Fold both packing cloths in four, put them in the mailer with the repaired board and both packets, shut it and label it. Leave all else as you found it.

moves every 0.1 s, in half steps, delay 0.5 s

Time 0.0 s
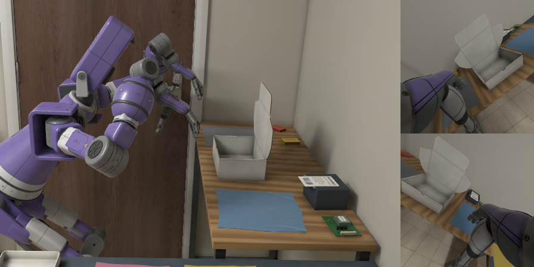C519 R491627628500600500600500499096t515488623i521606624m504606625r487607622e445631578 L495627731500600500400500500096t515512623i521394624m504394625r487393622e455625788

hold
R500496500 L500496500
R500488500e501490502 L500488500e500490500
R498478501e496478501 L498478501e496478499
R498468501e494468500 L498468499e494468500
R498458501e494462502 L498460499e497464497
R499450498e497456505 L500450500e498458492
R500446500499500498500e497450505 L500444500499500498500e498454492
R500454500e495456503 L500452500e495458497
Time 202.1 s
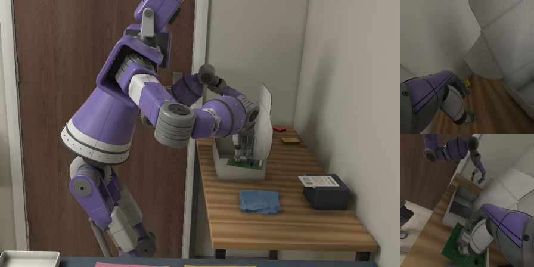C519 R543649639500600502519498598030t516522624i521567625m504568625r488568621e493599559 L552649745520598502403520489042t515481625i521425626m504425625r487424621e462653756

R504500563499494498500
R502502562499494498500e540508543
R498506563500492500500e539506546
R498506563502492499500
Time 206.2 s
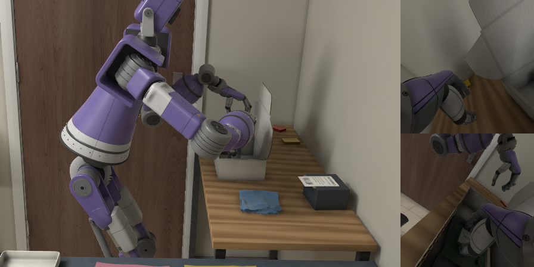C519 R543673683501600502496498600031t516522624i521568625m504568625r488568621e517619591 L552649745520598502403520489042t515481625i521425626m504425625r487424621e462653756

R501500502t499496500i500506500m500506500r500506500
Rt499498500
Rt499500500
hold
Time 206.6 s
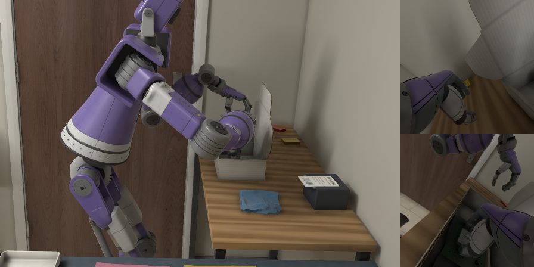C519 R543673683500600502496498600035t516520625i521570626m504570625r488570621e517619591 L552649745520598502403520489042t515481625i521425626m504425625r487424621e462653756

Rt500501500
hold
hold
R499488498
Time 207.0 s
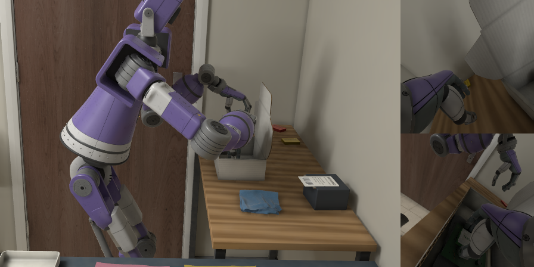C519 R543673683500600502496498600044t515517625i521576626m504576625r488576621e517619591 L552649745520598502403520489042t515481625i521425626m504425625r487424621e462653756

R499472498
R501452498
R503440497
R504432491
R506434482
R507446465500500500500
R510462450
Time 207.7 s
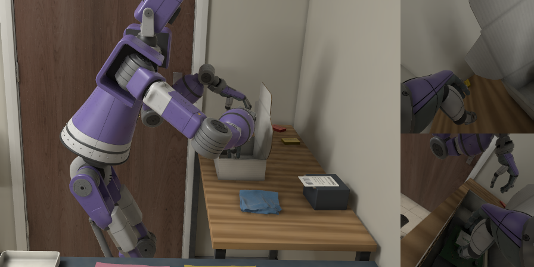C519 R542669683500600502496498600044t515517625i521576626m504576625r488576621e518618591 L552649745520598502403520489042t515481625i521425626m504425625r487424621e462653756

R509476440499500498500
R510484437
R509490433498500499500e472478456
R509494433e470480458
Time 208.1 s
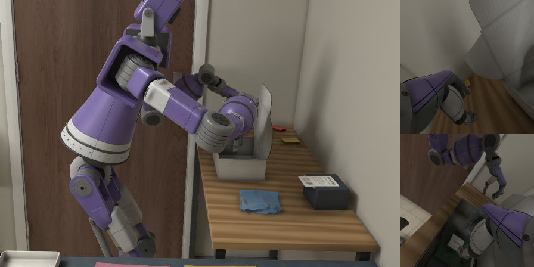C519 R544655680501600502496498600044t515517625i521576626m504576625r488576621e519612588 L552649745520598502403520489042t515481625i521425626m504425625r487424621e462653756

R511496431499502498500e466482457
R511500433
R513498430498500499500
R515498432498500499500
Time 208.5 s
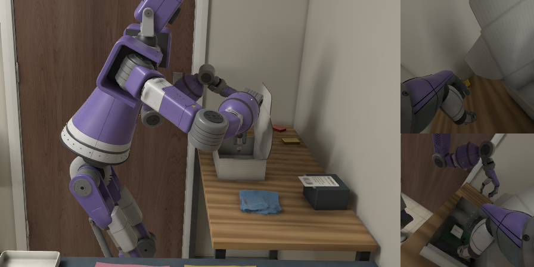C519 R545650667502600502496498600044t515517625i521576626m504576625r488576621e515608579 L552649745520598502403520489042t515481625i521425626m504425625r487424621e462653756

R518502433
R518510433499500498500
R516514434
R515518438499502498500
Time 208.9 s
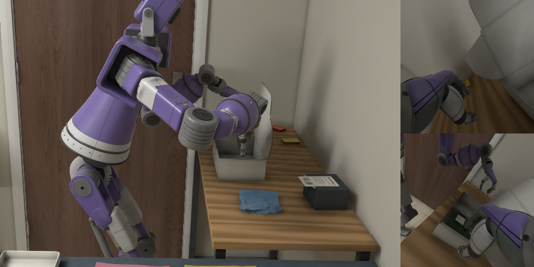C519 R548650652503600501497499600044t515517625i521576626m504576625r488576621e508604570 L552649745520598502403520489042t515481625i521425626m504425625r487424621e461653756

R522522441499502498500
R526526443499500498500
R528536456499500498500
R524546467
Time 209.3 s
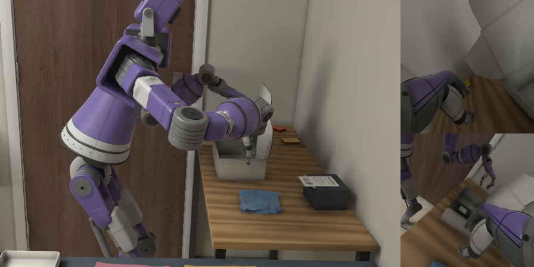C519 R551651638505600501497500600044t515517625i521576626m504576625r488576621e501602564 L552649745520598502403520489042t515481625i521425626m504425625r487424621e462653756

R518550481499500498500e506512507
R512550489e506512507
R509540494
R506530498
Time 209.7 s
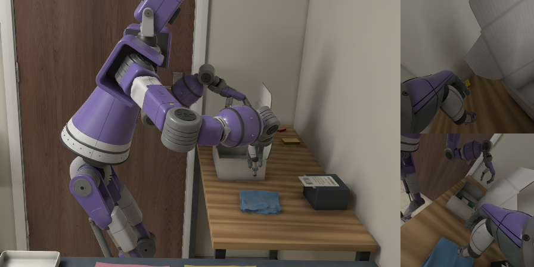C519 R556656625506600501497499600044t515517625i521576626m504576625r488576621e496602561 L552649745520598502403520489042t515481625i521425626m504425625r487424621e462653756

R502514501
R500506500
hold
hold
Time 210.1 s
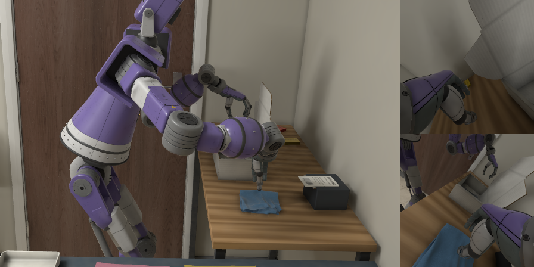C519 R559666621507600501497499600044t515517625i521576626m504576625r488576621e497605563 L552649745520598502403520489042t515481625i521425626m504425625r487424621e462653756

R502510501
R503522503
R503528503
R505526503
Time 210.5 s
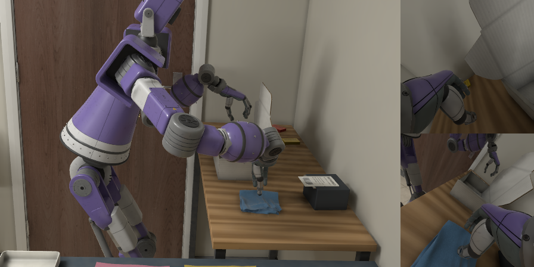C519 R560669621507600501497500600044t515517625i521576626m504576625r488576621e498607564 L552649745520598502403520489042t515481625i521425626m504425625r487424621e462653756

R502516501
hold
hold
hold
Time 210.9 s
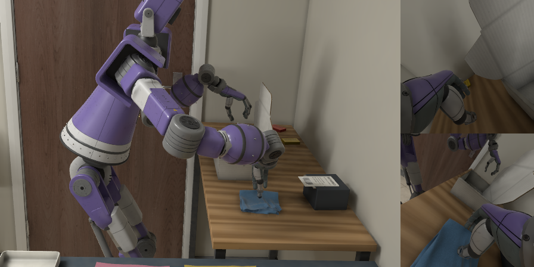C519 R560672621507600501497500600044t515517625i521576626m504576625r488576621e498608564 L552649745520598502403520489042t515481625i521425626m504425625r487424621e462653756

hold
R502502499
hold
Rt499501500
hold
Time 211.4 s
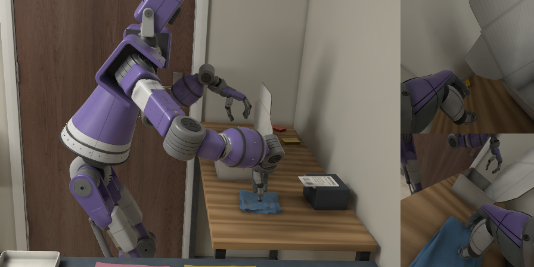C519 R561675622507600500497500600044t515517625i521576626m504576625r488576621e499610565 L552649745520598502403520489042t515481625i521425626m504425625r487424621e462653756

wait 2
Rt501499500
hold
R500504500
R502506499
R502506499
R500506500
R500506500
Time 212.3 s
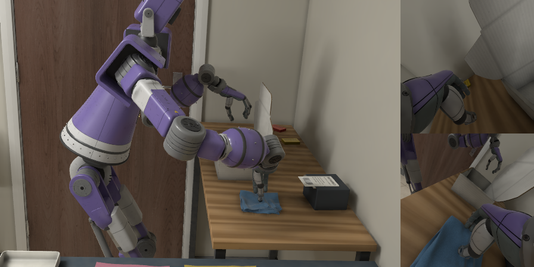C519 R561675622507600500497500600043t515518625i521576626m504576625r488576621e499610566 L552649745520598502403520489042t515481625i521425626m504425625r487424621e462653756

R500508500
hold
hold
hold
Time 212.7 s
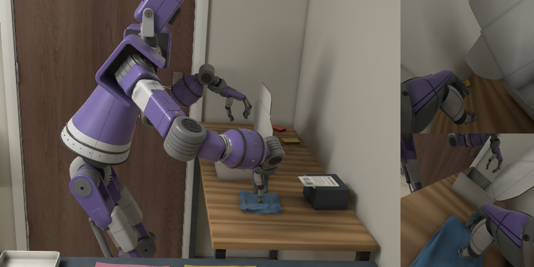C519 R561676621507600500497500600044t515517624i521576626m504576625r488576621e499610566 L552649745520598502403520489042t515481625i521425626m504425625r487424621e462653756

Rt500505500i500494500m500495500r500495500
hold
Ri500494500m500495500r500495500
Rt500505500i500494500m500495500r500495500
R500504500i500494500m500495500r500495500
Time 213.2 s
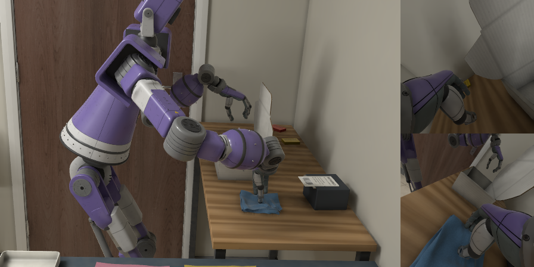C519 R561676621507600500497500600044t515517624i521576626m504576625r488576621e499610566 L552649745520598502403520489042t515481625i521425626m504425625r487424621e462653756

Rt500505500i500493500m500495500r500495500
R501506502t500506500i500493500m500495500r500495500
R499506502t500506500i500493500m500495500r500495500
Rt500507500i500493500m500495500r500495500
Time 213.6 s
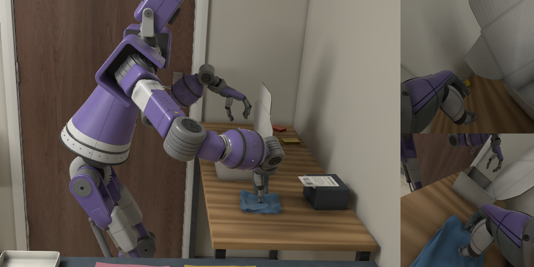C519 R561676621507600500497500600036t515519624i521570626m504571625r488571621e499610566 L552649745520598502403520489042t515481625i521425626m504425625r487424621e462653756

Rt500507500i500493500m500495500r500495500
Rt501508499i500493499m500495500r500495500
Rt501508499i500492499m500495500r500495500
Rt501508500i500493499m500495500r500495500
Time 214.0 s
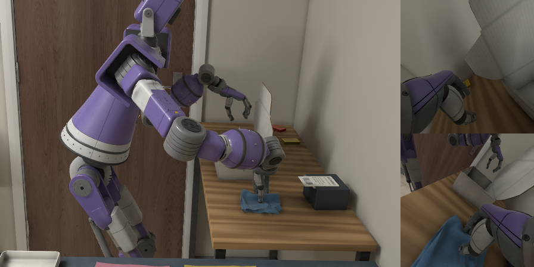C519 R561676621507600500497500600026t515522625i521561626m504564625r488564621e499610566 L552649745520598502403520489042t515481625i521425626m504425625r487424621e462653756

Rt501507500m500495500r500495500
Rt501502500m500494500r500495500
Rm500494500r500495500
R499506502m500494499r500495500
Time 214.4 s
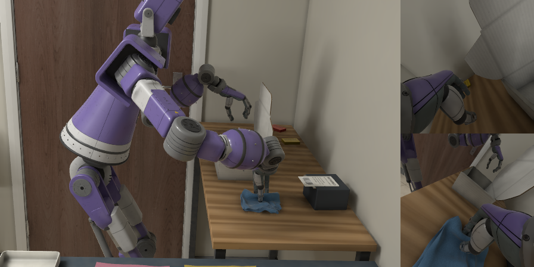C519 R561676621507600500497500600013t514527625i521553626m504558626r488558622e499610566 L552649745520598502403520489042t515481625i521425626m504425625r487424621e462653756

Rt501510498i499498499m500499499r500496500
R500506500t502515497i499495498m500499498
Rt502518496i499494498m500498498
hold
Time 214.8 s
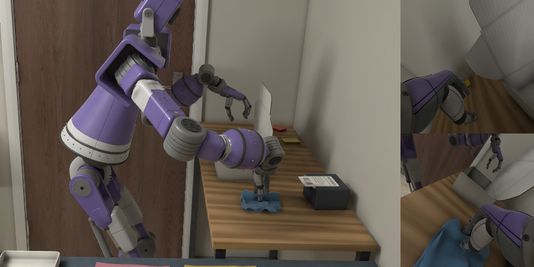C519 R561676621507600500497500600007t514529625i522549625m504552626r488552622e499610566 L552649745520598502403520489042t515481625i521425626m504425625r487424621e462653756

Rt502515496i499492497
Rt502516496m500496498
Ri499492497
hold
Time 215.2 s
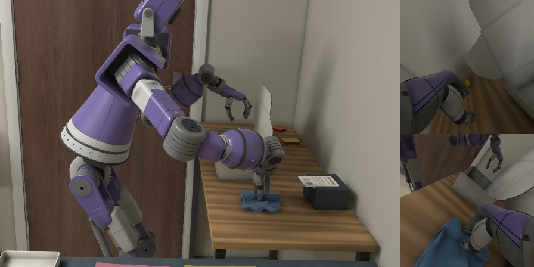C519 R561676621507600500497500600004t514531625i521550625m504551625r488548622e499610566 L552649745520598502403520489042t515481625i521425626m504425625r487424621e462653756

hold
R498498501t502521493i499488495m501494497
R500488500t503522493
R502476499i498488495m501493497
R501466496500502500500t503522493
R498462492i497488495
R496462491
R493462489t503522492
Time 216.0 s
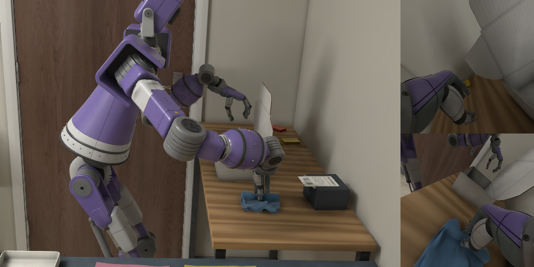C519 R561676621507600500497500600003t514532625i522550626m504551626r488548622e499610566 L552649745520598502403520489042t515481625i521425626m504425625r487424621e462653756

R495462489
R495464489
R496464491
R495462495
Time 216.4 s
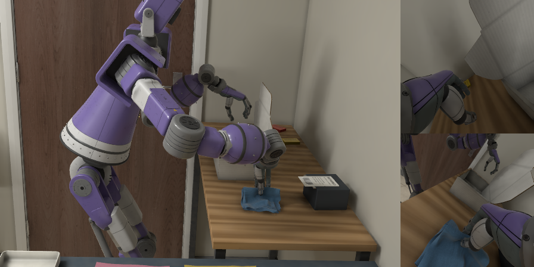C519 R561669620507600500498500600003t514533625i523550626m504551626r488548622e498608564 L552649745520598502403520489042t515481625i521425626m504425625r487424621e462653756

R493462498
R490464501501498502500
R487464505
R488462509e496480493
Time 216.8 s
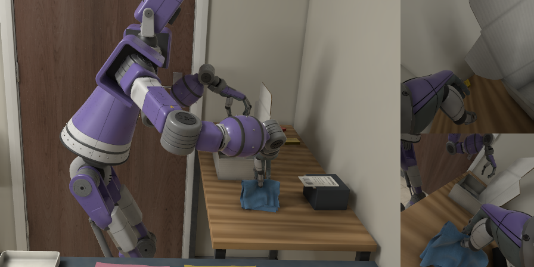C519 R560661618507600500498500600002t514533625i524549625m504552626r488548622e496604562 L552649745520598502403520489042t515481625i521425626m504425625r487424621e462653756

R486462510
R486464510
R484468510500498500500
R487470514
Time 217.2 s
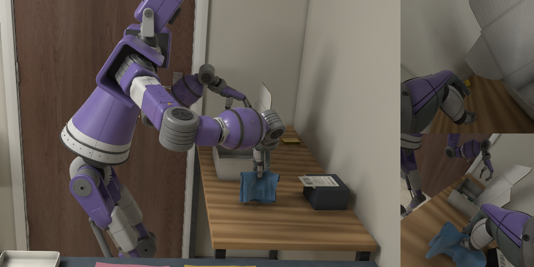C519 R558653617507600500498500600002t514533625i524549625m504551626r488548622e495601560 L552649745520598502403520489042t515481625i521425626m504425625r487424621e462653756

R488472518
R488472524
R486474526500498500500
R487478530
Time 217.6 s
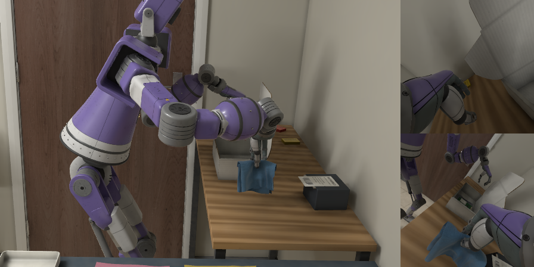C519 R555645620507600500497500600002t514533625i524549625m504552626r488548622e494598559 L552649745520598502403520489042t515481625i521425626m504425625r487424621e462653756

R488478532
R490480532
R490482534
R491486536502498501500
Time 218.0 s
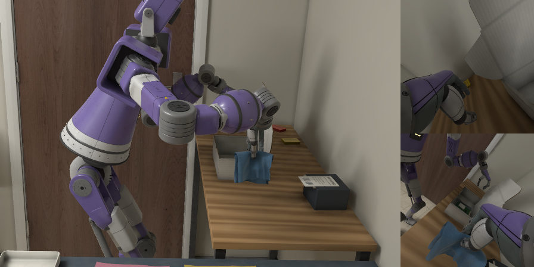C519 R553639623507600500497500600002t515533625i524549625m504551626r488548622e494596558 L552649745520598502403520489042t515481625i521425626m504425625r487424621e462653756

R493488537
R497490534500498500500
R497492530
R496494524
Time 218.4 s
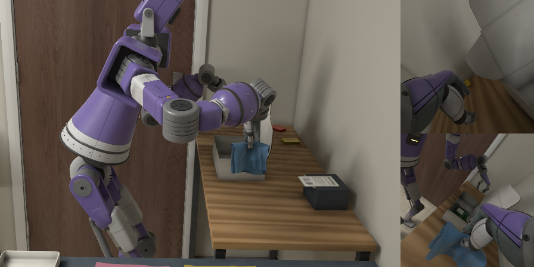C519 R550634630507600500496500600002t515533625i524549625m504551626r488548622e496595559 L552649745520598502403520489042t515481625i521425626m504425625r487424621e462653756

R498498515e507494504
R500500506
R501500502
hold
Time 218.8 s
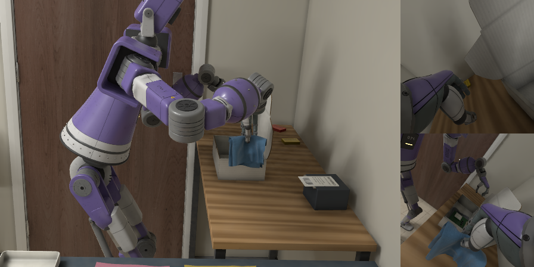C519 R549632637507600501495500600002t515533625i524549625m504551626r488548622e500596562 L552649745520598502403520489042t515481625i521425626m504425625r487424621e462653756

hold
hold
hold
hold
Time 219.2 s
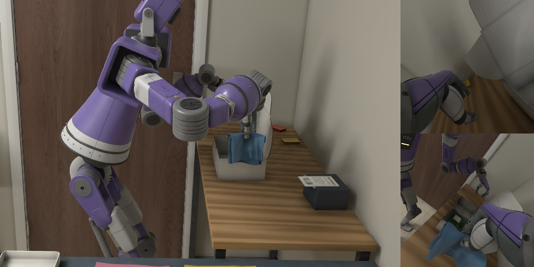C519 R548631641507600501494500600002t515533625i524549625m504551626r488548622e502595563 L552649745520598502403520489042t515481625i521425626m504425625r487424621e462653756

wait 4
R500500508
R502502516
R503504526
R503502534499498498500
R501500537
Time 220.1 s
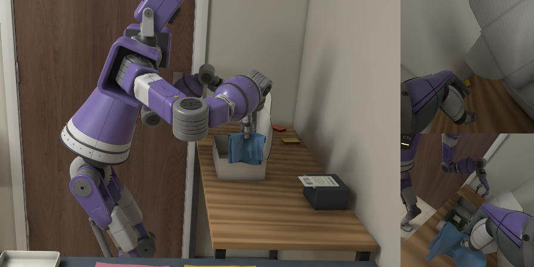C519 R548631641507600501494500600002t515533625i524549625m504551626r488548622e502595563 L552649745520598502403520489042t515481625i521425626m504425625r487424621e462653756

R499500537
R499502535
R499502537499498498500
R501502537
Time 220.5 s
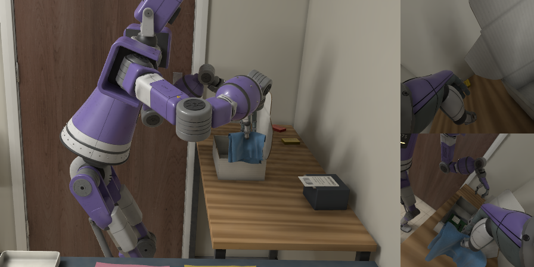C519 R549631645507600501494500600002t515533625i524549625m504551626r488548622e504596565 L552649745520598502403520489042t515481625i521425626m504425625r487424621e462653756

R502500539
R500498539
R500498539501498498500
R499498537
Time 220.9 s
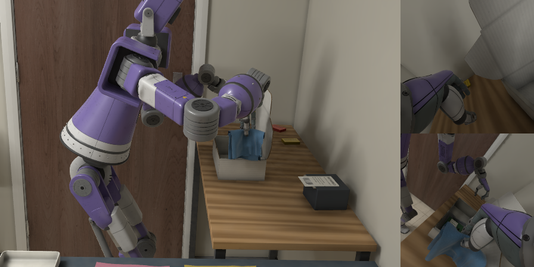C519 R549632653507600500493500600002t515533625i524549625m504551626r488548622e509597569 L552649745520598502403520489042t515481625i521425626m504425625r487424621e462653756

R499500535e521496524
R499502535
R501506537
R501508535
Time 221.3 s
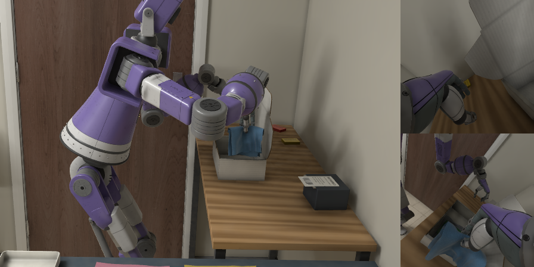C519 R549632661508600500493500600002t515533625i524549625m504551626r488548622e514598575 L552649745520598502403520489042t515481625i521425626m504425625r487424621e462653756

R499510535
R498516532
R497520528
R497526519
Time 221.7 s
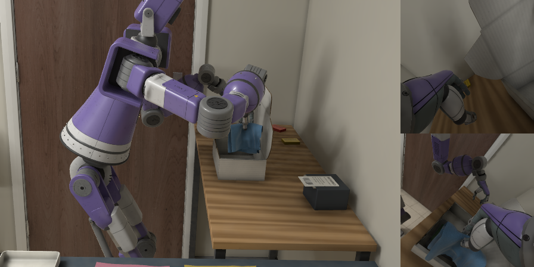C519 R549632669509600501492500600002t515533625i524549625m504551626r488548622e519598580 L552649745520598502403520489042t515481625i521425626m504425625r487424621e462653756

R499532511
R499538502
R501536498
R501534489
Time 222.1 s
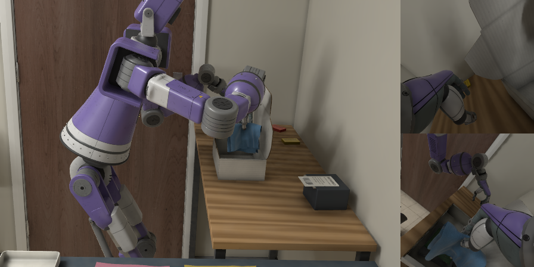C519 R549635676509600501492500600002t515533625i524549625m504551626r488548622e522600585 L552649745520598502403520489042t515481625i521425626m504425625r487424621e462653756

R501532481
R502530475
R501528473
R499526480
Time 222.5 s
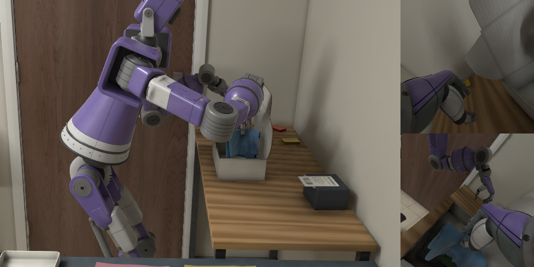C519 R549642678509600501492500600002t515533625i524549625m504551626r488548622e522603587 L552649745520598502403520489042t515481625i521425626m504425625r487424621e462653756

R498526486
R500520492
R500514494
hold
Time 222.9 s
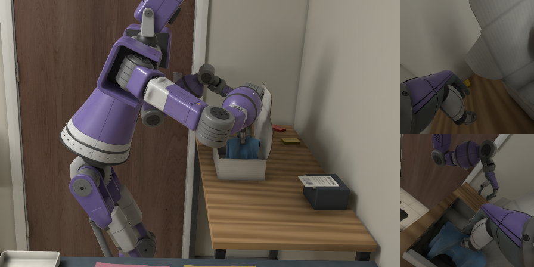C519 R549648674509600501492500600002t515533625i524549625m504551626r488548622e519607584 L552649745520598502403520489042t515481625i521425626m504425625r487424621e462653756

hold
R500500500
hold
hold
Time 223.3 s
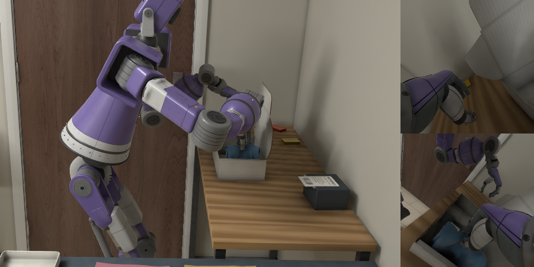C519 R549653671509600501492500600002t515533625i524549625m504551626r488548622e517609582 L552649745520598502403520489042t515481625i521425626m504425625r487424621e462653756

R501502504
R501506510e508496508
R500510516
R501510520
R500514523
R500516523498498501500
R500516523
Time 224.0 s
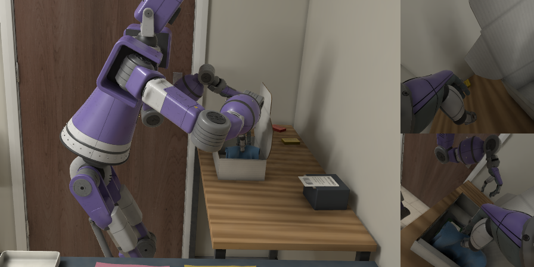C519 R549654671509600501492500600002t515533625i524549625m504551626r488548622e517609582 L552649745520598502403520489042t515481625i521425626m504425625r487424621e462653756

R500514523500500500500
R500516523
R501516520
R499516521
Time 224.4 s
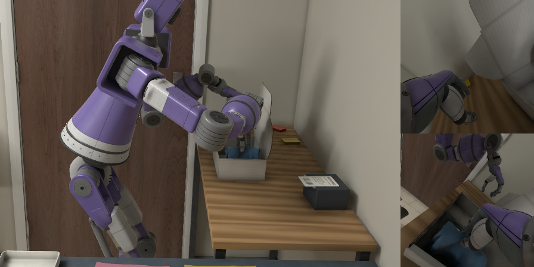C519 R549656675509600501492500600002t515533625i524549625m504551626r488548622e519610585 L552649745520598502403520489042t515481625i521425626m504425625r487424621e462653756

R501516520
R499518521
R499516519
R498516517
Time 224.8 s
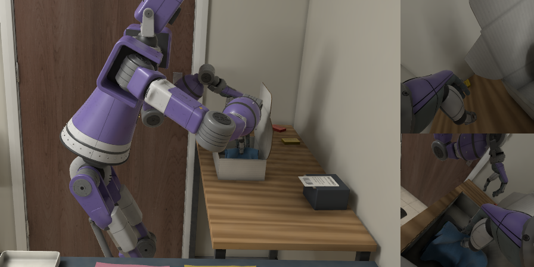C519 R549660680509600500491500600002t515533625i524549625m504551626r488548622e520612589 L552649745520598502403520489042t515481625i521425626m504425625r487424621e462653756

R498516515
R497514513
R498508509
R501504504
